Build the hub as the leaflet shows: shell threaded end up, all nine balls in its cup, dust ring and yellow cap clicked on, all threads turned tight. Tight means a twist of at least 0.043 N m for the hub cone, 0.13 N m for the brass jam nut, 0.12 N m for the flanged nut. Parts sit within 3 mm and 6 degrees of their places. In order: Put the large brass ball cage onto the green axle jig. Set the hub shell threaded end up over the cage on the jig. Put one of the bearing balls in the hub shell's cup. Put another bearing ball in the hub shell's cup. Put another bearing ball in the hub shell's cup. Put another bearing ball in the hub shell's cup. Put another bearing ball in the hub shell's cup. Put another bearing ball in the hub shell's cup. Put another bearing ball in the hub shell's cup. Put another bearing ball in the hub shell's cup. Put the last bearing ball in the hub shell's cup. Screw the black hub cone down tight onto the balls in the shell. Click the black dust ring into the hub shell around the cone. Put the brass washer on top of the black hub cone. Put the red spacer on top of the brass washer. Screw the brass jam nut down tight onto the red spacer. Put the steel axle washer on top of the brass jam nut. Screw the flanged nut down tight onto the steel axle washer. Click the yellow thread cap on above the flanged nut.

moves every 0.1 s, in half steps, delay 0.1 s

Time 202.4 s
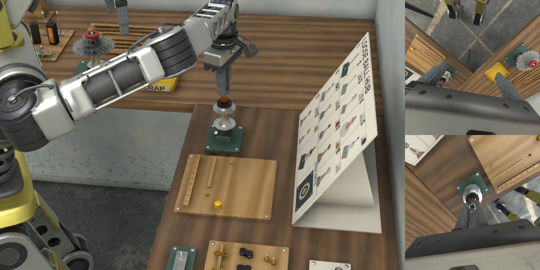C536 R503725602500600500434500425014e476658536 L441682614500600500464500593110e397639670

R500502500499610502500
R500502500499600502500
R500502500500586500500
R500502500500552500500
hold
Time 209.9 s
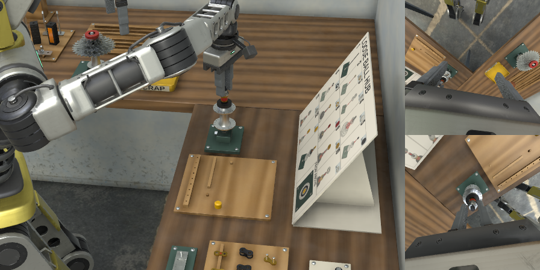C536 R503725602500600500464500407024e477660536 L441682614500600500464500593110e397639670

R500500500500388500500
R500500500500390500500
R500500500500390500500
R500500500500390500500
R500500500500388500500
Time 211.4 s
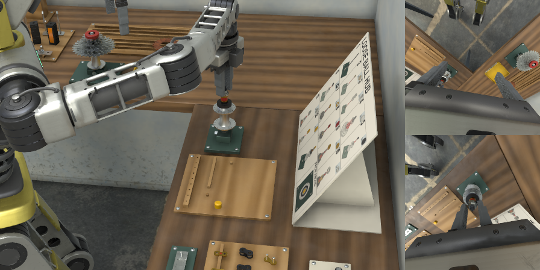C536 R503725602500600500547500588024e479667534 L441682614500600500464500593110e397639670

R500502500500388500500
R500502500500394500500
R500500500500404500500
R500500500500432500500
R501500498500468500500
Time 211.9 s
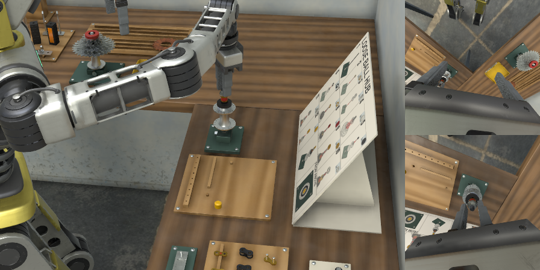C536 R503725602500600500451500587024e479669534 L441682614500600500464500593110e397639670

hold
R500500500
R499500502500500500484
hold
R500502500
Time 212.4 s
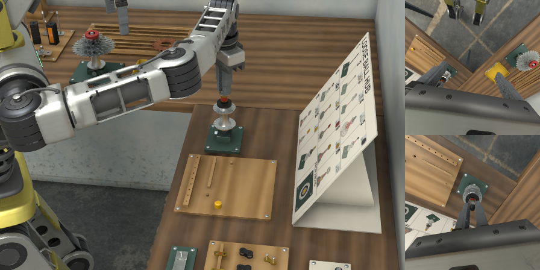C536 R503725602500600500448500585014e479669534 L441682614500600500464500593110e397639670

hold
R500502500500520500500
R500502500500552500500
R500502500500580500500
R500502500500600500500e499492502
R500502500500608500500
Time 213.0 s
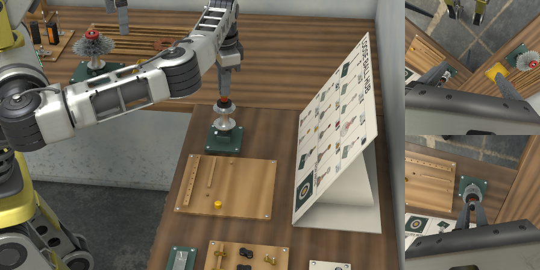C536 R503725602500600500490500599014e479668534 L441682614500600500464500593110e397639670

R500502500499610502500
R500502500499612502500
R500502500500612500500
R500502500500610500500
R500502500500610500500e497488501
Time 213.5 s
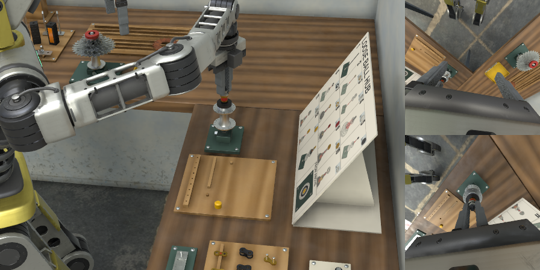C536 R503725602500600500581500559014e479667534 L441682614500600500464500593110e397639670

R500502500500612500500
R500502500500612500500
R500502500500612500500
R500502500500612500500
R500502500500610500500
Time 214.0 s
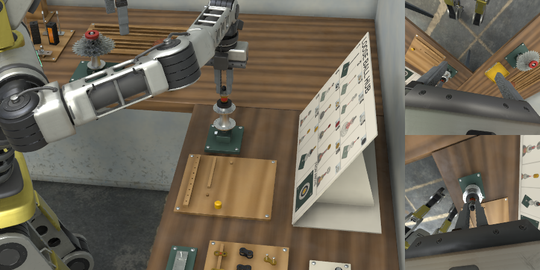C536 R503725602500600500592500460014e478664534 L441682614500600500464500593110e397639670

R500502500499610502500
R500502500499612502500
R500502500498612499500e494486506
R500502500498610499500
R500502500500610500500
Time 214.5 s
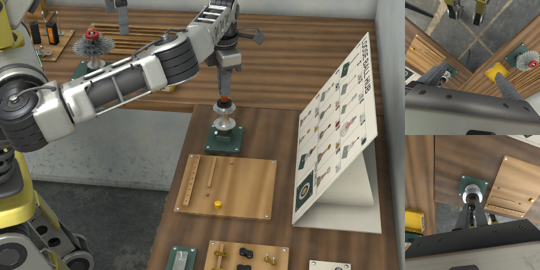C536 R503725602500600500512500401014e477661535 L441682614500600500464500593110e397639670

R500502500500612500500
R500502500500612500500
R500502500500612500500
R500502500500610500500
R500502500500604500500
